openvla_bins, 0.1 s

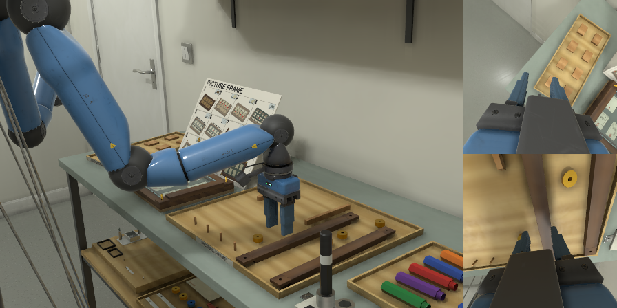R 110 163 1264, 5 95 31, 57 23 -79, 44. L -517 -159 1954, 29 61 74, 90 9 -43, 46. Base. Camera 1470, -5 -95 -31

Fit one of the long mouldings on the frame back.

129 135 128 128 128 128 120 128 128 128 128 128 128 125 128 128 128
